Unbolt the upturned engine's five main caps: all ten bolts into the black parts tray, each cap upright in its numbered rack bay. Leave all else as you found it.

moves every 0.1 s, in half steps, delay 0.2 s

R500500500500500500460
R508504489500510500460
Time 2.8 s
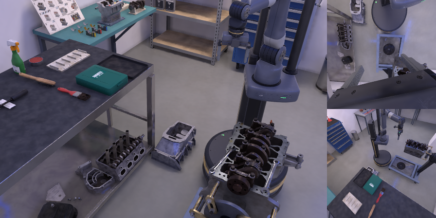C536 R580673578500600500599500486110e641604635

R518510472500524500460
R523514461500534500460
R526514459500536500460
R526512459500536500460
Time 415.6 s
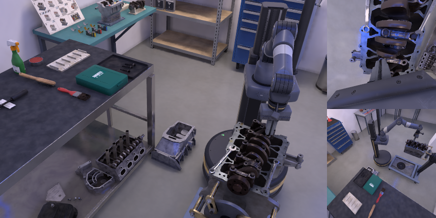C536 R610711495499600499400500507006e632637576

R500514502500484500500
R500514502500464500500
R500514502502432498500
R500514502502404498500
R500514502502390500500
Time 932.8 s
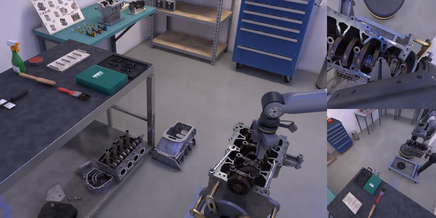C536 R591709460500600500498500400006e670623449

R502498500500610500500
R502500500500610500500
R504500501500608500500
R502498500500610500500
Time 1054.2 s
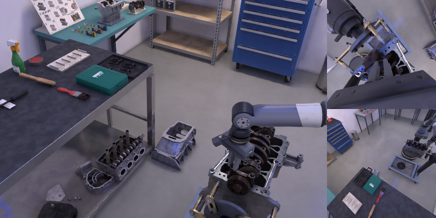C536 R565713450501600500440500580013e646634436

hold
R502498502500456500500
R502498502500410500500
R502498502500392500500
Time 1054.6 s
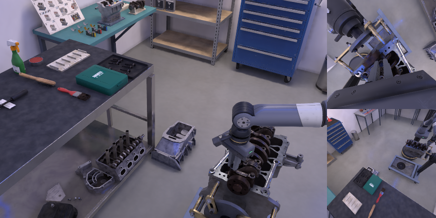C536 R565713450500600500437500577013e646634436

R502498502500392500500
R502498502500390500500
R501498504500392500500
R500498502500392500500
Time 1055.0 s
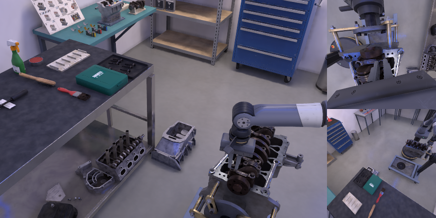C536 R566713450500600500401500510013e646634436

R500498502500390500500
R500498502500390500500
R497498504500392500500
R498498502500390502500
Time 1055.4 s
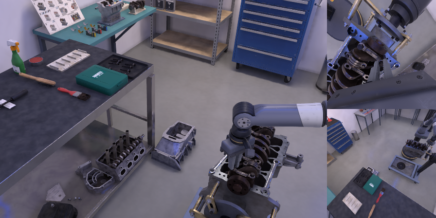C536 R566713450500600500430501428013e646634436

R498498502500392502500
R498498502500390502500
R498496502500390502500
R498498500500390502500
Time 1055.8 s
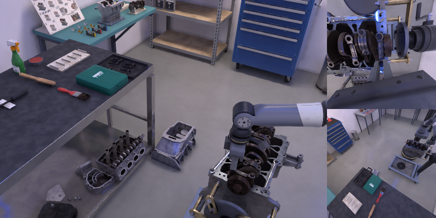C536 R566713450501600500504500400013e647633436

R498498500500392502500
R498498500500390500500
R498498500500390500500
R498498500498390502500
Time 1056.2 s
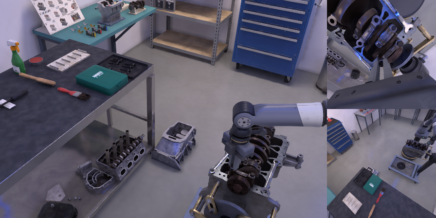C536 R566713451501600501574500433013e646634436

R498498498498390502500
R500498498500390502500
R500498498500390502500
R500498498500390500500
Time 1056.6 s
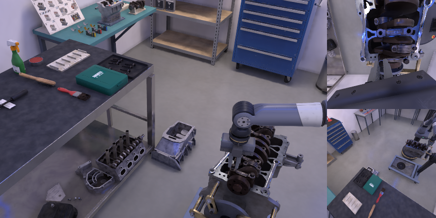C536 R566713451500600500600500507013e647633436

R500498498500390500500
R500496498500392500500
R502496498500398500500
R502496500500436500500
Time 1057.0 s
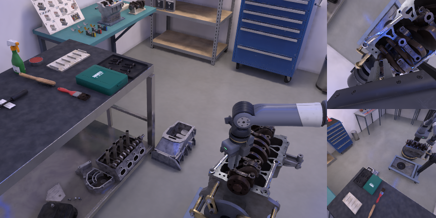C536 R565713451500600501571500571013e646634436

hold
hold
hold
R502498500500500500514
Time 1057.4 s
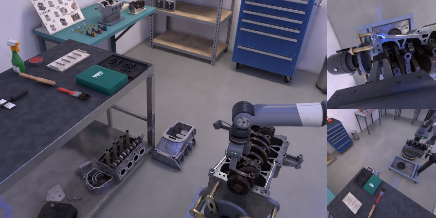C536 R565712451500600501539499592013e646634436

R502498500500500500509
hold
hold
R504498501500524500500
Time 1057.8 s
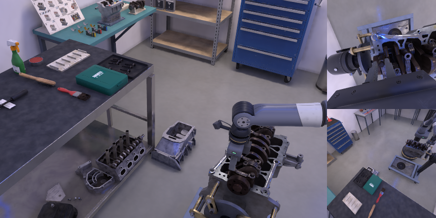C536 R565712451500600501539499592022e646634436

R502498498500566500500
R502498498500596502500
R504498501500608502500
R504496503500608500500
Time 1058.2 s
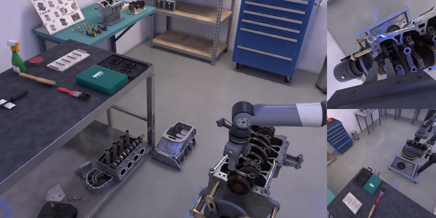C536 R565712450500600500573500568022e646634436

R502498500500608500500
R502500500500606500500
R504498501500608500500
R504498501500608500500
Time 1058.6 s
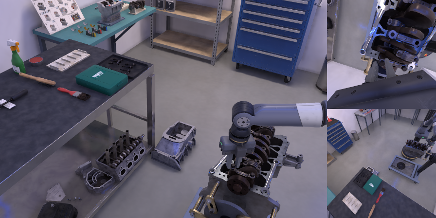C536 R565712450500600500600500494022e646634436

R502498500500608502500
R502500500500610502500
R504498501500608500500
R504498501500608500500
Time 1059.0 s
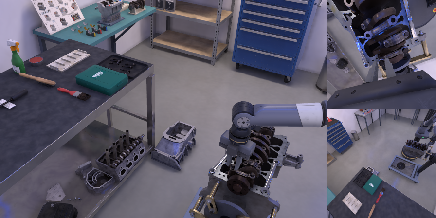C536 R565713450500600500565500424022e646634436

R502498500500606500500
R502498500500608500500
R502498500500608502500
R504498501500608502500
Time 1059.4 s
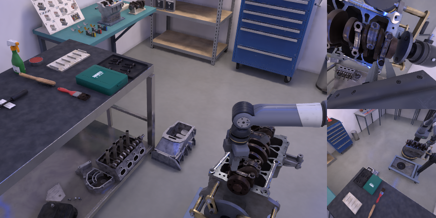C536 R565713450501600500490500401022e646634436

R504498501500606500500
R504498501500608500500
R502498500500608502500
R504496501500608502500
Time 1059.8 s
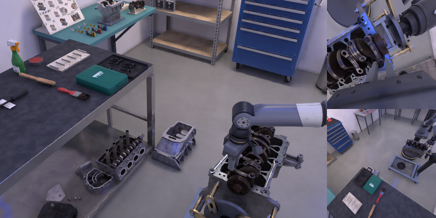C536 R565713450500600501416500446022e646634436

R504498503500610500500
R502498502500608500500
R502498500500608502500
R502498500500608502500
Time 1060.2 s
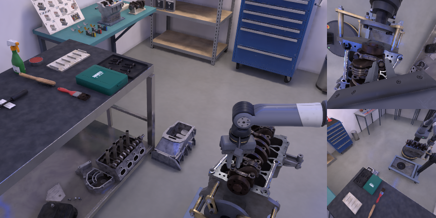C536 R565712451500600500401500514022e646634436

R504498501500608500500
R504498501500582500500
R502498500500540500500
R502498500
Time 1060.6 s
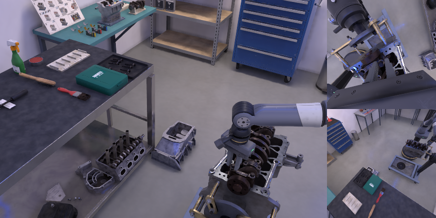C536 R565712451500600500439500579022e646634436

hold
R504498501500500502478
hold
hold
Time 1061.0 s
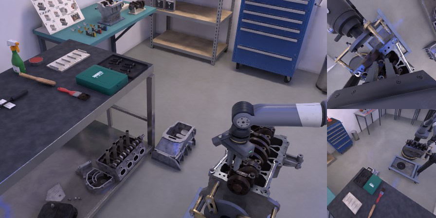C536 R565713451500600500440500580019e646634436

hold
hold
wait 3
R502496500500454500500
R502496500500410500500
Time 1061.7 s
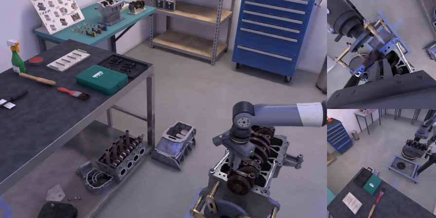C536 R565713450500600500437500577013e647633436

R502496502500394500500
R502496502500394500500
R500496502500392500500
R500496502500392500500
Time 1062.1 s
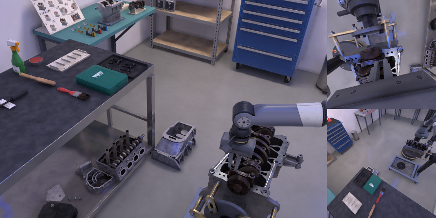C536 R566712450500600500400500510013e647633436

R500496502500392500500
R500496502500392500500
R500496502500394502500
R500496502500392502500
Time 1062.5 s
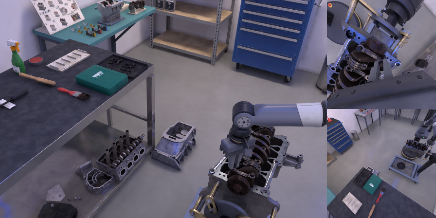C536 R566712450501600500418500443013e646634436

R498498502500390500500
R498498502500390500500
R498498502500392502500
R498498502500392502500
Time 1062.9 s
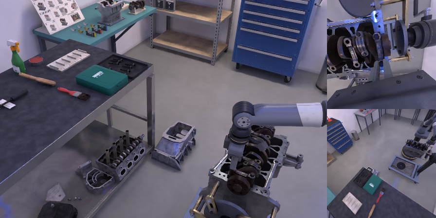C536 R566712450501600500484500401013e646634436

R498498500500392502500
R498498500500392502500
R498498500500392502500
R498498500500392502500
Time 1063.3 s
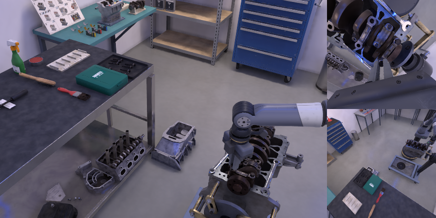C536 R566712451501600501567500426013e646634436

R498498500498390502500
R500498498498390500500
R500498498500390500500
R500498498500392502500
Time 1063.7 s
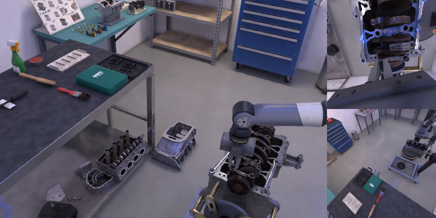C536 R566712451501600500599499488013e646634436

R500498498500392502500
R500498498500392500500
R500498498500392500500
R500498498498400500500
